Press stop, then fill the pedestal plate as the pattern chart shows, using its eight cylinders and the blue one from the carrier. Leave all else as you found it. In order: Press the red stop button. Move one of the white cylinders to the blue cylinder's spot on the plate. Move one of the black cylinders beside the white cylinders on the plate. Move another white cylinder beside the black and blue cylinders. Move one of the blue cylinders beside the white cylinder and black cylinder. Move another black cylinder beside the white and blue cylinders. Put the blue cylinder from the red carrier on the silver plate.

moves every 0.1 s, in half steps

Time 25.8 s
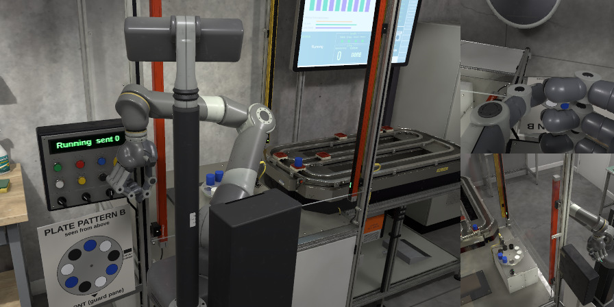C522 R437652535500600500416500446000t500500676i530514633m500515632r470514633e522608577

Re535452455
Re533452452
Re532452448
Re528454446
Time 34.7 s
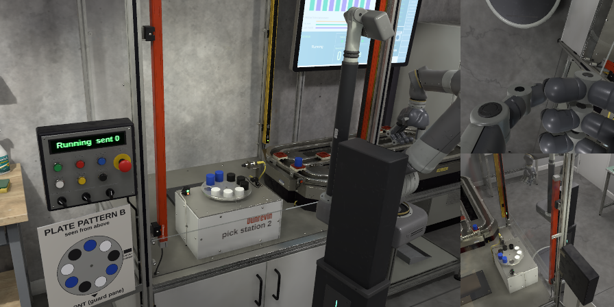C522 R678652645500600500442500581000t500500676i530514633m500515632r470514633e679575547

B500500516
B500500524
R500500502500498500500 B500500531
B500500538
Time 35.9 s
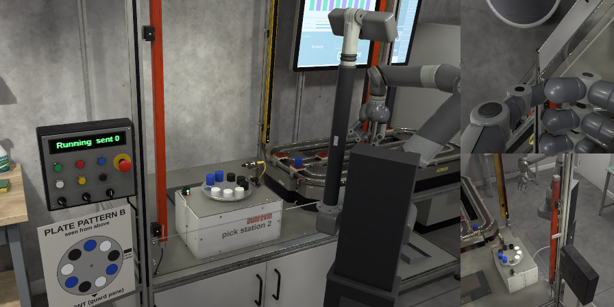C522 R644652658500600500413500548000t500500676i530514633m500515632r470514633e687575569

B500500579
B500500581
B500500583
B500500583
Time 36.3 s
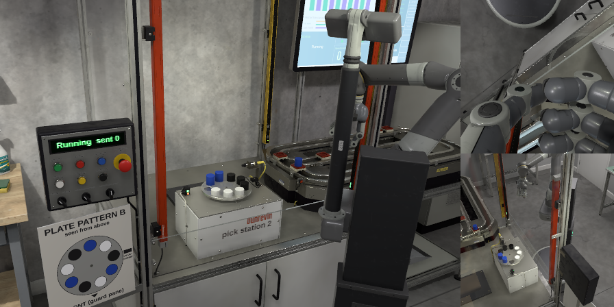C522 R621652658500600500403500522000t500500676i530514633m500515632r470514633e687575583

B500500582
B500500581
B500500579
B500500577
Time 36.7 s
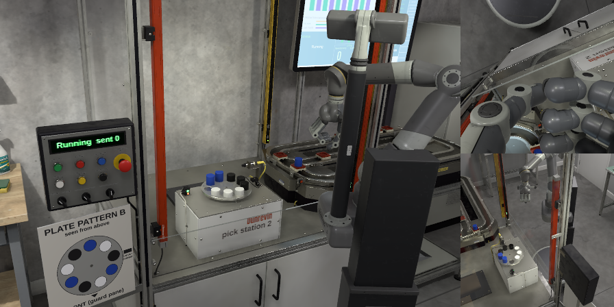C522 R603652654500600500400500501000t500500676i530514633m500515632r470514633e683575596

B500500575
B500500570
B500500566
B500500561
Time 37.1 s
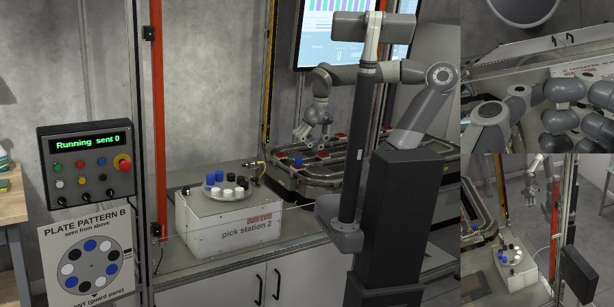C522 R585652645500600500403500476000t500500676i530514633m500515632r470514633e678575607

B500500556
B500500551
B500500544
B500500537
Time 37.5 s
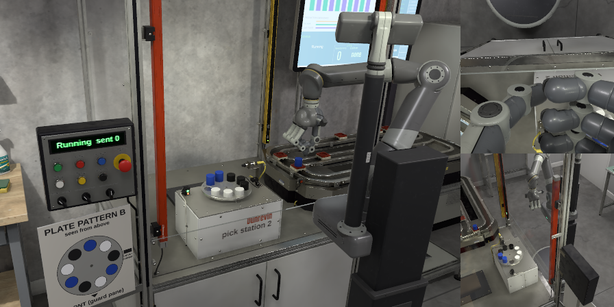C522 R576652637500600500407500462000t500500676i530514633m500515632r470514633e672575614

B500500531
B500500524
B500500516
R502500502 B500500509
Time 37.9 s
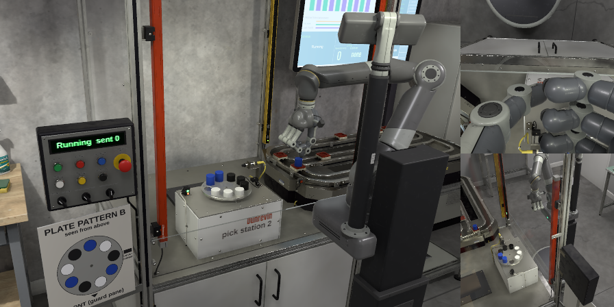C522 R572652633500600500410500456000t500500676i530514633m500515632r470514633e669575616

hold
hold
hold
E501499
E516489
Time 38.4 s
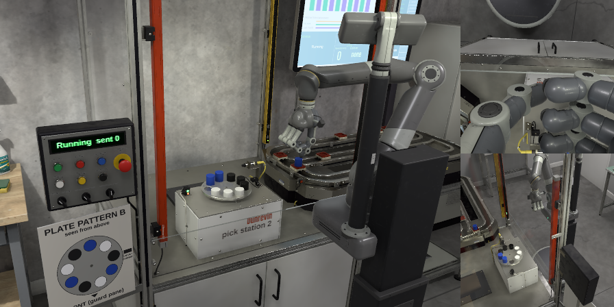C522 R572652633500600500410500456000t500500676i530514633m500515632r470514633e669575617

E542472
E567456
E575452
E559462
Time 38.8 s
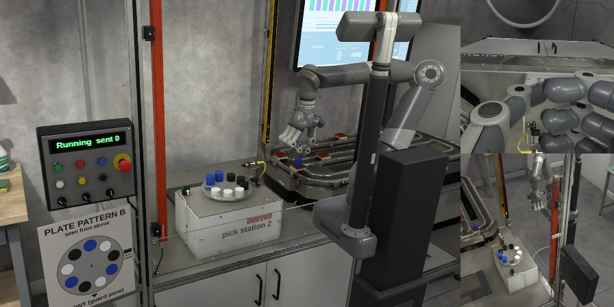C522 R572652633500600500410500456000t500500676i530514633m500515632r470514633e669575617

hold
hold
hold
hold
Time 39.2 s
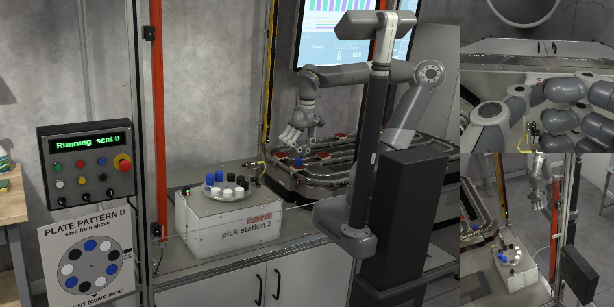C522 R572652633500600500410500456000t500500676i530514633m500515632r470514633e669575617

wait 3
Rt500494503i500502506m500501506r500502506
Rt500470509i500524531m500513528r500524531
Rt500439508i500564543m500543545r500564543
Rt500425502i500597520m500564538r500597520
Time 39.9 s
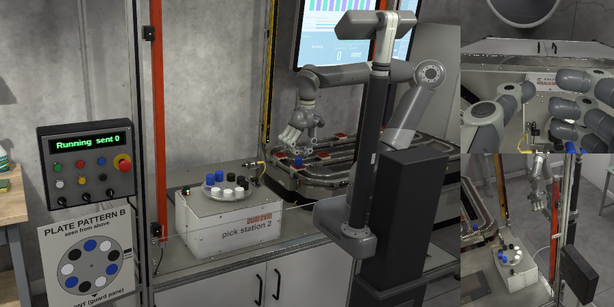C522 R572652633500600500410500456030t500476684i530538665m500529662r470538665e669575617

Rt500435494i500582496m500556518r500582496
Rt500456490i500549481r500549481
Ri500519487m500516498r500519487
Rm500508498
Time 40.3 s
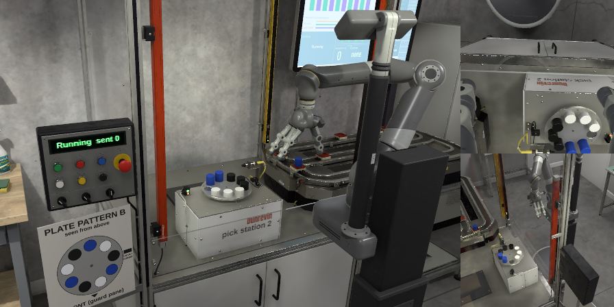C522 R572652633500600500410500456152t500411678i530621660m500586679r470621660e669575617

Rt500497498m500502499
R492502503500496500500t500507499m500490500e493500512
R480506507500490500500t500510499m500489500e483504532
R469510514500488500500t500510499m500490499e472500534
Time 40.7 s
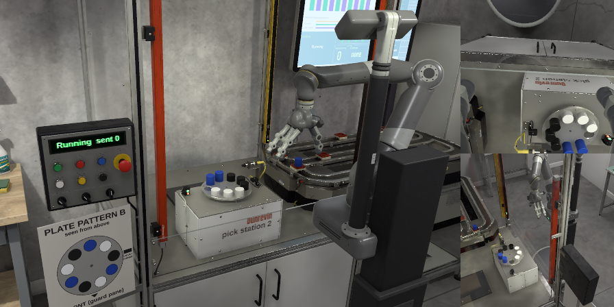C522 R570652634500600500412500453142t500415677i530624657m500581679r470624657e667575620

R464512516500488500500t500509499m500490499
R461512517500486500500t500507499m500490499
R458514520502486501500t500507500m500489500
R455516521502488501500t500507500m500488500
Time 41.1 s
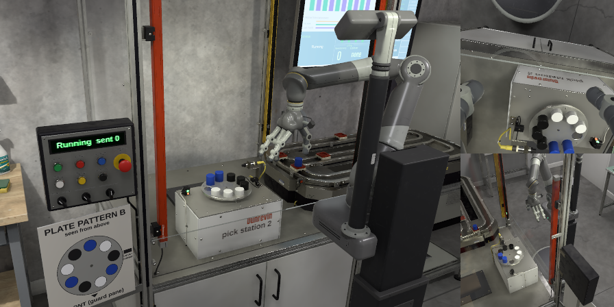C522 R561655638501600500417500444120t500425676i530624657m500569678r470624657e658572623

R453518522499488502500t500507500m500487500
R451520522499486502500t500508500m500488500
R450520524501486503500t500508500m500488500
R448522525501488503500t500509500m500488500
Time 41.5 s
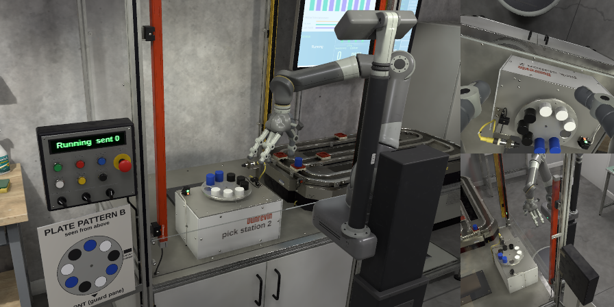C522 R550660643501600500423500436098t500433676i530624657m500554678r470624657e645569624

R446524524501488503500t500509500m500488500e435490501
R446526524501486503500t500510500m500489500e439496508
R448526523501486503500t500510499m500495500e447506527
R450526524499488502500t500510500m500495500e449510532
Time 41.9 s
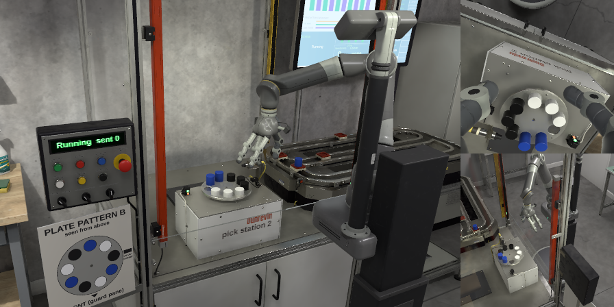C522 R539665648501600500430500429075t500443676i530624657m500541678r470624657e631568627

R449528525499488502500t500509500e453516538
R448530523501488503500t500512500
R451532522501486503500t500501500
R455532523501486503500t500503500i500498502m500493499r500498502
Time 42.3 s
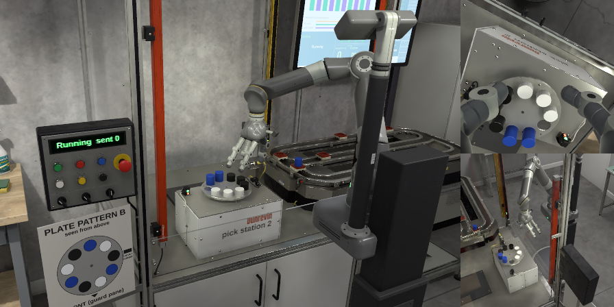C522 R528672654501600500437500422062t500453676i530624657m500539678r470624657e620573637

R455532523502488501500t500503500i500501500m500499500r500501500
R458532520502488501500t500505500m500501500
R459534518499486502500t500505500
R461534517499486502500t500502500i500499501m500498500r500499501
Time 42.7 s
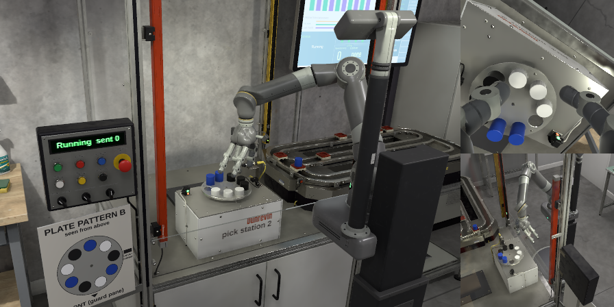C522 R518679658501600500445500416058t500456676i530625657m500537678r470625657e611580646

R465534519501488503500t500505499i500496503m500491499r500496503
R469534518502488501500t500502500i500499500m500501500r500499500
R475534516502486501500i500501499r500501499
R475534514501486503500
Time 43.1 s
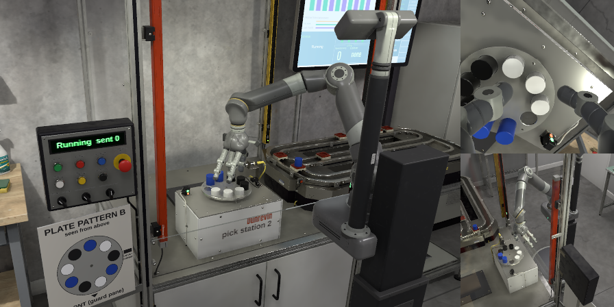C522 R511687662501600500454500411053t500459676i530623658m500536678r470623658e604587652

R476532512501488503500
R479528511500488500500
R481528510500486500500
R485526511502486501500e486524518
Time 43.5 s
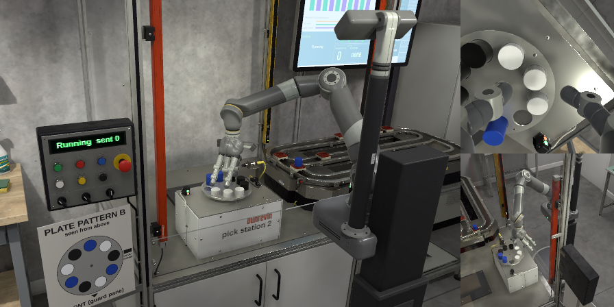C522 R506694665501600500463500407056t500459676i530625657m500538678r470625657e599592656

R487524506502488501500
R488522504499488502500
R490520505499486502500
R495514502500490500500
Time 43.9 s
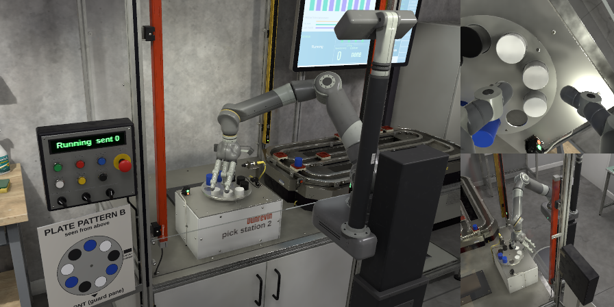C522 R503699666500600500473500404056t500459676i530625657m500538678r470625657e596597659

hold
hold
hold
R500500500
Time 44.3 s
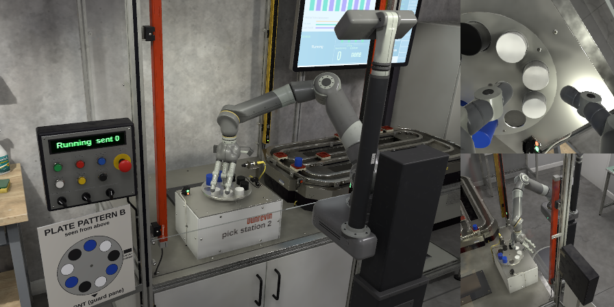C522 R503699666500600500474500403056t500459676i530625657m500538678r470625657e596597659

R500504500
R500512500
R500522500
R500530500
